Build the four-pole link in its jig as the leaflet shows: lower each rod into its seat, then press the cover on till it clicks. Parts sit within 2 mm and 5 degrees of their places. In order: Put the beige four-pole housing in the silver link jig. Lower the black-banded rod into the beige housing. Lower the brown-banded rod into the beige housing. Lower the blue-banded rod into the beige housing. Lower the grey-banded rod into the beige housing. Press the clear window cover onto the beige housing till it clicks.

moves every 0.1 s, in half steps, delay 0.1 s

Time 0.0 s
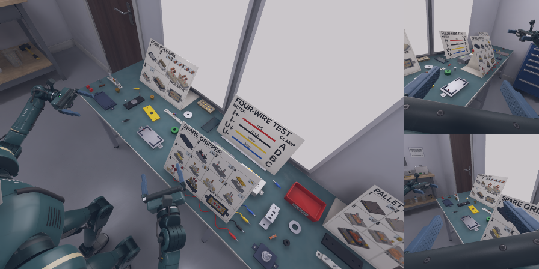C554 R479659322472507596594482529110e483689203 L379680411598507479479506402110e302705357

hold
B502501497
B507502488
B515503476
B523505464
B529507454
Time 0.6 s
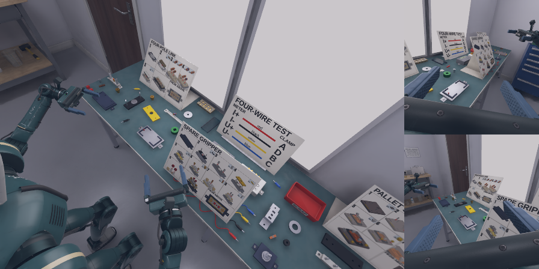C554 R483658320476507597595482525110e482689202 L387680414597507475474506404110e306705362

B535508443
B540509436
B545509428
B549510423
B550510421
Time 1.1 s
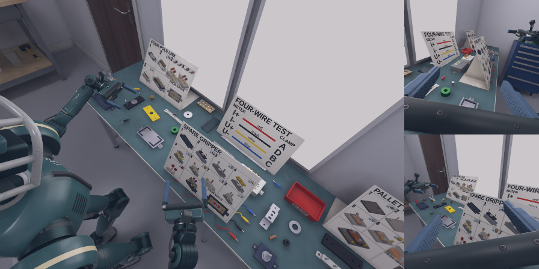C554 R504659312498507600598482503110e477689197 L431680425588507454453506412110e338705390

B551510420
B550509420
B548509422
B545509427
B542509433
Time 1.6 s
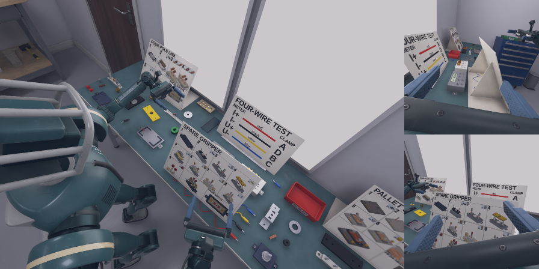C554 R526659295527507596595482475110e467689193 L489680424571507430430506429110e390705417

B537508441
B531507450
B524505461
B517504472
B509502485
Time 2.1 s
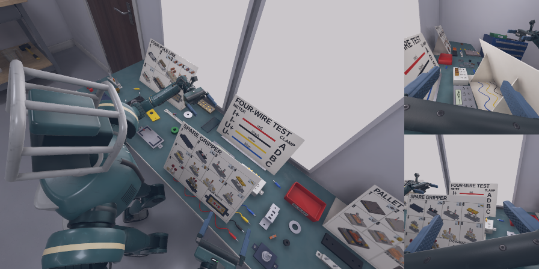C554 R538659281544507589589482457110e460689191 L525680415557507418418506443110e430705427

hold
hold
hold
hold
hold
hold
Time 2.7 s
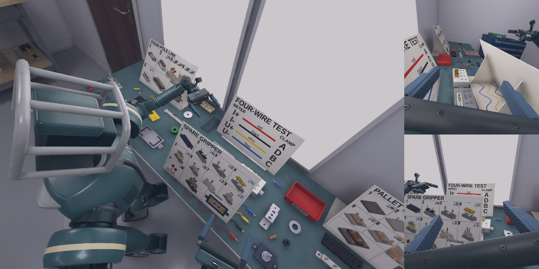C554 R538659279546507589588482456110e459689191 L528680414556507417417506444110e435705427

L501510506505498505480
L501524513512498511500
L504538519519496516500
L505548524524494522500
L504554528527494524500
L504558529529494527500
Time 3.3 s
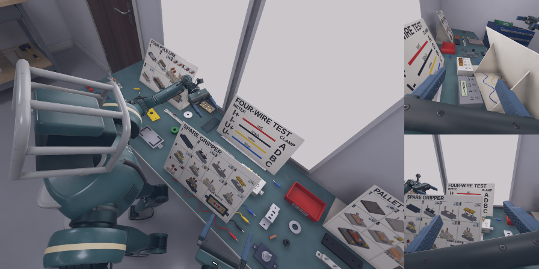C554 R538659279546507589588482456110e459689191 L529687417557523421418504443090e433701431

L502560529529494527500
L501558531529494527500
L501554533529494527500
L500550537529494525500
L497546542529494525500
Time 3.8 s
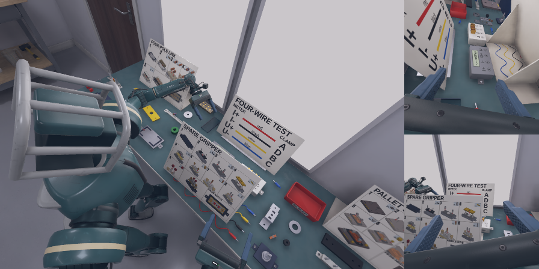C554 R538659279546507589588482456110e459689191 L529702425551555434421500439090e432692438

L492542547529492527500
L488538555531492527500
L487534559529494525500
L486534562529494525500
L485534560529494527500e521476509
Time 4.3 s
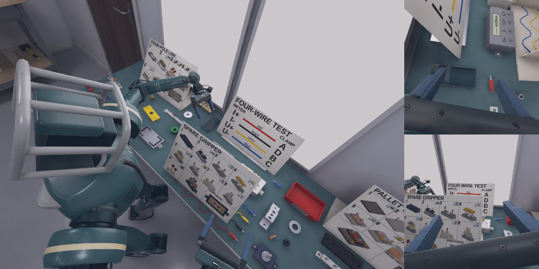C554 R538659279546507589588482456110e459689191 L527713439538581455425499434090e434681443

L486532562529494527500
L488530565529494527500
L492532574529494525500
L497534579530494523500
L502536576524496520500
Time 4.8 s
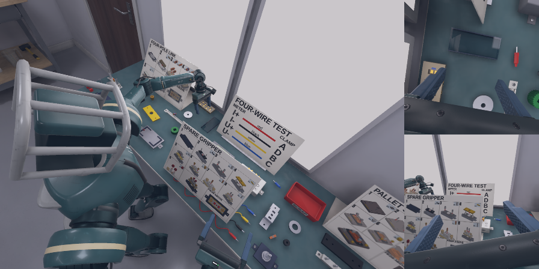C554 R538659279546507589588482456110e459689191 L523721456518596480429498429090e442676444

L507534563517496516500
L507530543512498511500
L507522522
L507514508
L503506503
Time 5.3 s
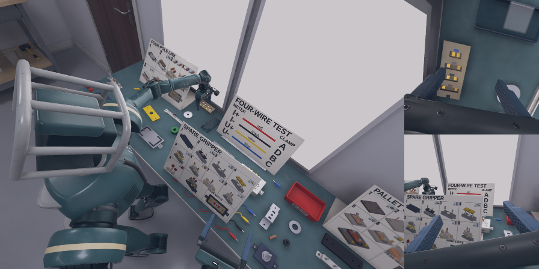C554 R538659279546507589588482456110e459689191 L523729470506600494431499427090e452678442

hold
hold
L507506508
L515514516
L517522518
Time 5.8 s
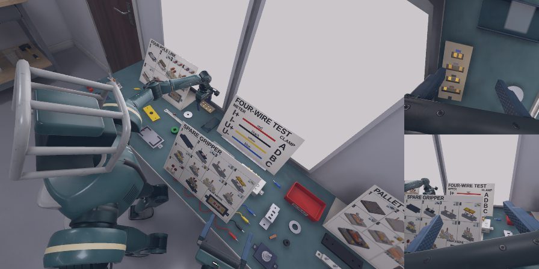C554 R538659279546507589588482456110e459689191 L524730471506600494431500427090e453679441

L513524515502500500500
L507526508
L503528503
L500526500
L500520500
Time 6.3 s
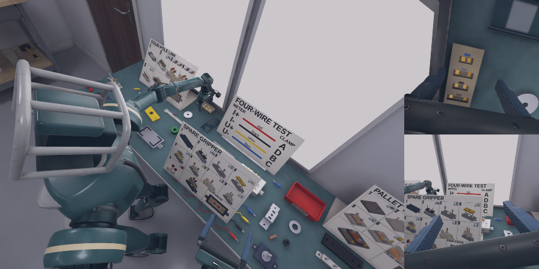C554 R538659279546507589588482456110e459689191 L527737474506600494431500427090e459681438

L500510500
hold
hold
L500500500500500500460
L500500500500500500460
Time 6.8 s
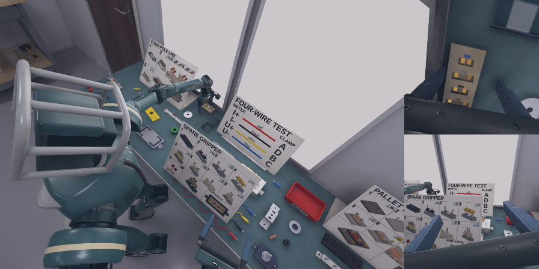C554 R538659279546507589588482456110e459689191 L527739474506600495431500427090e459681438

L500500500500500500460
L500500500500500500460
L500500498500500500460
L500500498500500500460
L500500500500500500460
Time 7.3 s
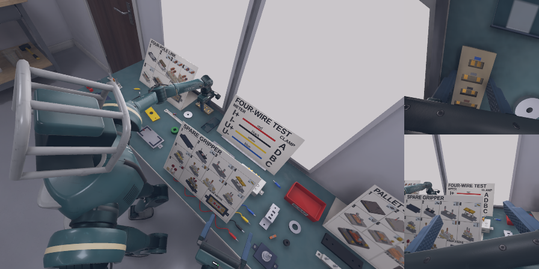C554 R538659279546507589588482456110e459689191 L527739474506600495431500427052e459681438

L500500500500500500490
L500500500500498500490
L500500500500498500490
L500500500500500500500
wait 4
L497488495
L494474489
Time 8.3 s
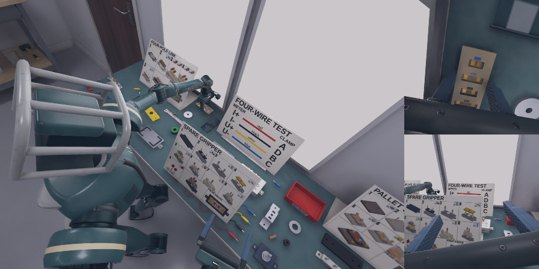C554 R538659279546507589588482456110e459689191 L527739474506600495431500427052e459681438

L491454477
L487440466e466490515
L486428454
L486428442
L485436427
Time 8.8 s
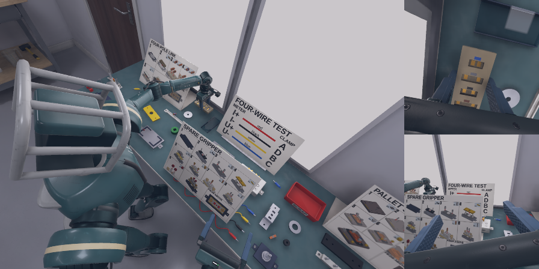C554 R538659279546507589588482456110e459689191 L525727467506600495431501427052e452679441

L484450413
L483466402
L482478396
L482484394
L485486400e495512497
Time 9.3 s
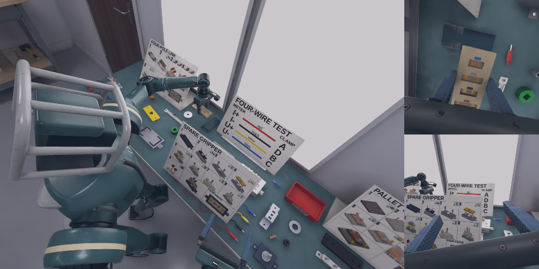C554 R538659279546507589588482456110e459689191 L521716444506600496431501427052e444675444

L489488422
L492492443
L496496471
L498498489
hold
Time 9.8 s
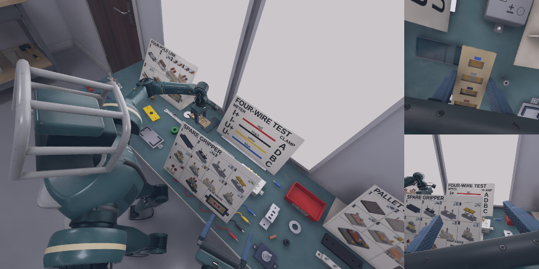C554 R538659279546507589588482456110e459689191 L518713426506600495431500427052e444677444

hold
hold
B498501500
B495504501
B492508501
B488512501
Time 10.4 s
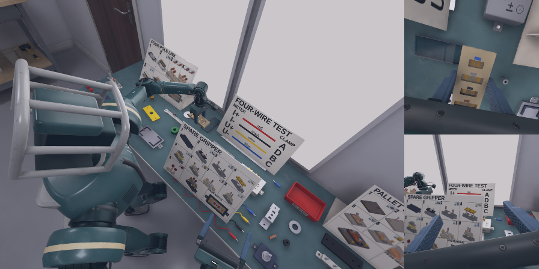C554 R537659280546507589588482456110e458689191 L517713427505600495431500427052e443677444

L500500500 B485515501
B482518501
B479521501
B476524502
B473527502
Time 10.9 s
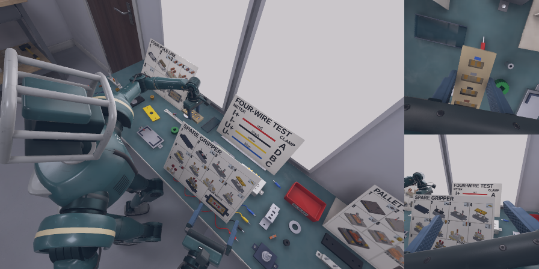C554 R528659289545507589588482457110e450689199 L507713436505600495432500427052e434677452

B471529502
B469531502
B467533503
B465535503
B463536503
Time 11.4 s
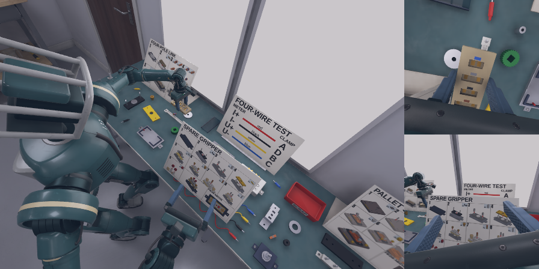C554 R510659305544507589589482457110e434689214 L488713451506600495432500426052e416677466

B462537503
B460539503
B460540503
B460540503
B459541503
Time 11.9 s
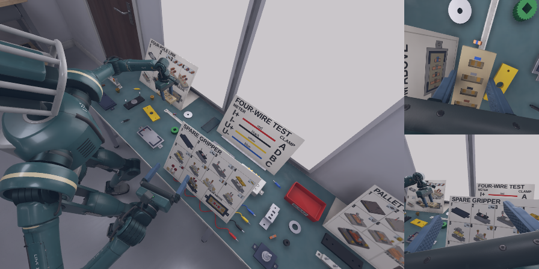C554 R488659324543507590589482458110e413689232 L464713470506600495433500426052e392677484

B459540503
B459540503
B460540503
B462539503
B462538503
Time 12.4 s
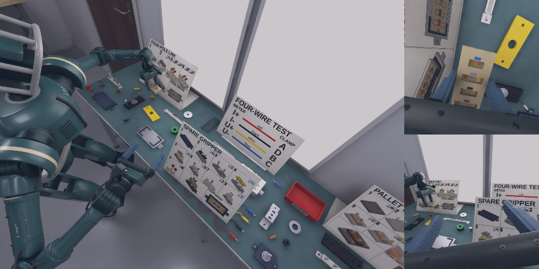C554 R465659344542507590590482459110e391689251 L439713490506600495434500425052e367677503

B463536503
B465534503
B467533502
B470530502
B472528502
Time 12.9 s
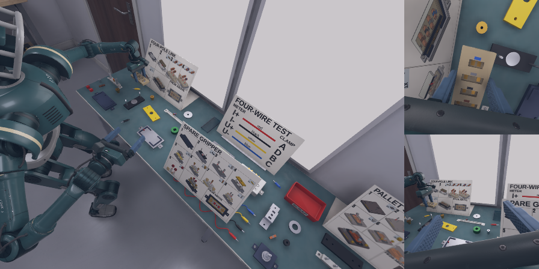C554 R444659361542507591590482460110e371689268 L418713507506600495435500424052e345677520

B474525502
B478522502
B481519502
B484517501
B486514501
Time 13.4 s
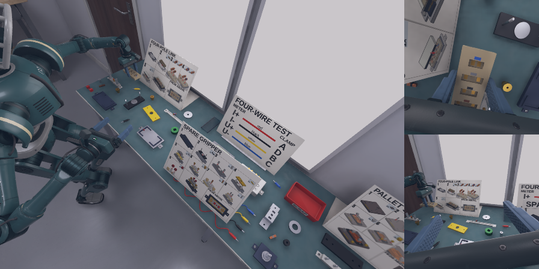C554 R431659372541507591590482461110e358689279 L404713518506600495435500424052e329677531

B490510501
B493506500
hold
hold
hold
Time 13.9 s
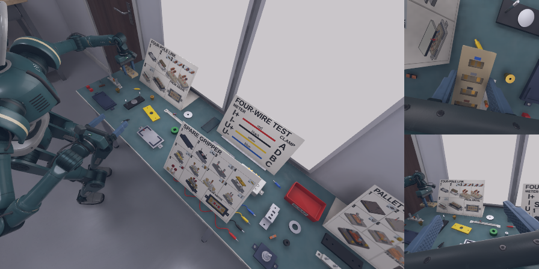C554 R427658376541507591590482461110e353689283 L399713521506600495435500424052e324677535

hold
hold
L512492484e517502498
L527486463e536500496
L544478440e559500491
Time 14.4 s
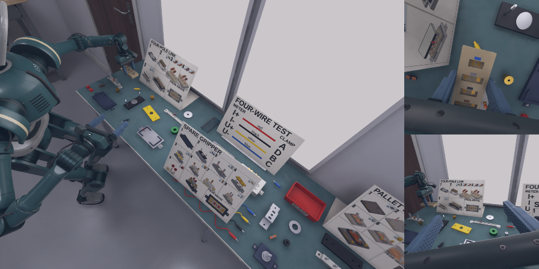C554 R427659376541507591590482461110e353689283 L401712519506600495435500424052e325677534

L555472426500502500500e577496484
L562468415e589490479
L563470411498502500500e587482476
L562478405e586478472
L558488404498502498500e582482465
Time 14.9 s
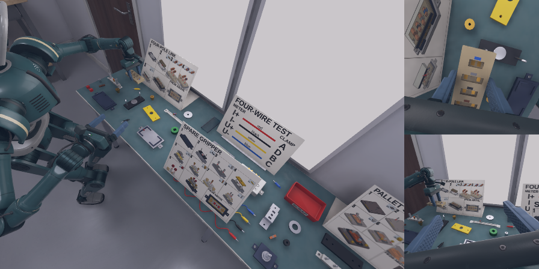C554 R427659376541507591590482461110e353689283 L416706499505600495435500424052e345675530

L555502399e577488460
L551514401e572504450
L547522400
L545526397498502500500
L545526397
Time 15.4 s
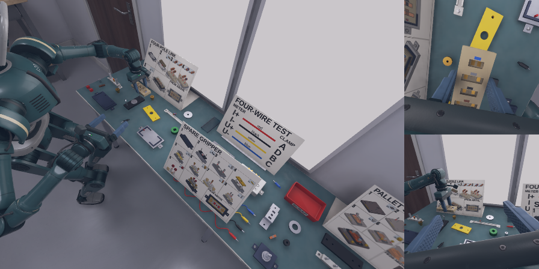C554 R427659376541507591590482461110e353689283 L429709472506600495434500425052e365674518

L543526399
L540524394
L534520393498502498500
L527514389
L521510386
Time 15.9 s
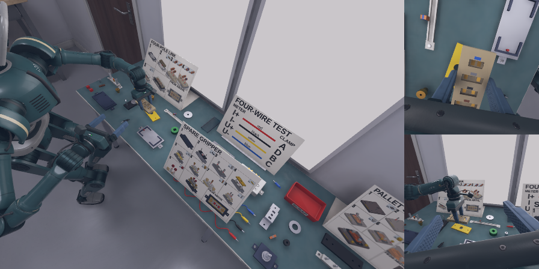C554 R427659376541507591590482461110e353689283 L440715445506600494433500426052e380677498

L515512387500502500500
L516516391
L517528397498502500500
L519538412
L519550434
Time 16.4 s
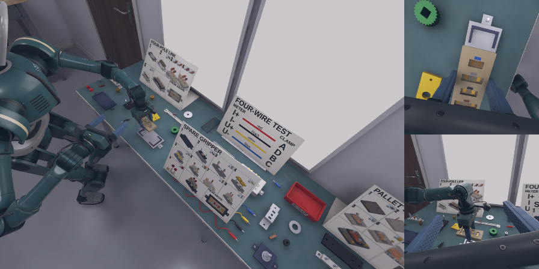C554 R427659376541507591590482461110e353689283 L445721417506600494432500427052e389677475

L514552456e498520446
L509546477e495520468
L504530493
L502516500
L500504502
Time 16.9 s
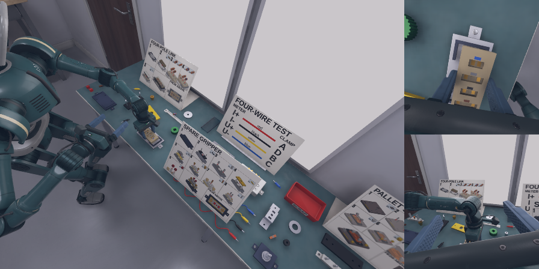C554 R427659376541507591590482461110e353689283 L448732409507600494432500427052e389680463

hold
hold
L503502505
L508506510502500502500
L510508510
